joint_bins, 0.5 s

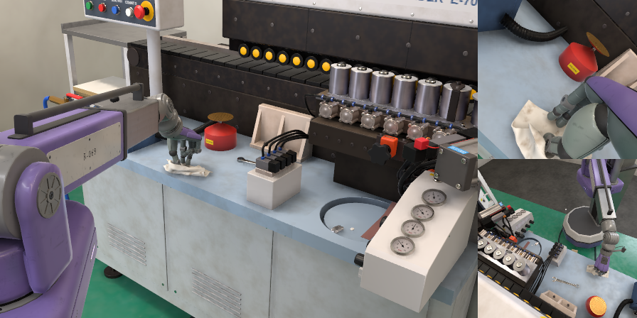R joints -74 80 197 -18 -44 29, 296 747 56, 3 3 -100, 59 81 4, 16, tips 15 31 122, 24 62 123, 6 61 123, -9 31 79, -18 32 70. Torso joints 491. Camera 297 -590 669, 11 90 -41, 99 -11 2

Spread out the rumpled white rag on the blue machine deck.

130 131 137 144 108 114 31 127 129 128 128 128 128 128 128 128 128 129 128 128 128 128 128
